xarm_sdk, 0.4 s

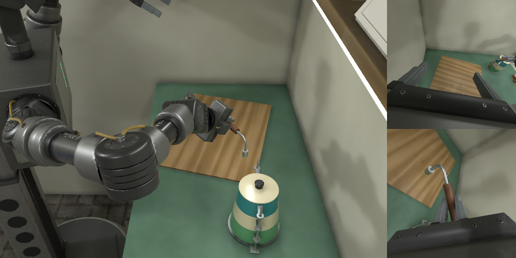R 596 -220 265, 64 50 -58, 58 18 79, 16. L 509 292 437, 76 -40 -51, -46 -89 1, 110. Base. Camera 280 -1035 947, 19 75 -63, 97 -26 -1
right.set_servo_cartesian([595.6, -219.8, 264.9, 126.2, -10.3, 120.8])
right.set_gripper_position(127)
left.set_servo_cartesian([509.0, 292.2, 436.5, 179.3, -59.5, -26.9])
left.set_gripper_position(850)
base.move(0.0, 0.0, 0.0)

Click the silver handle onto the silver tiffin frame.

right.set_servo_cartesian([609.3, -303.6, 281.1, 126.6, -10.2, 103.5])
right.set_gripper_position(1)
left.set_servo_cartesian([509.0, 292.3, 436.4, 179.3, -59.6, -26.9])
base.move(0.1, 0.0, 0.0)
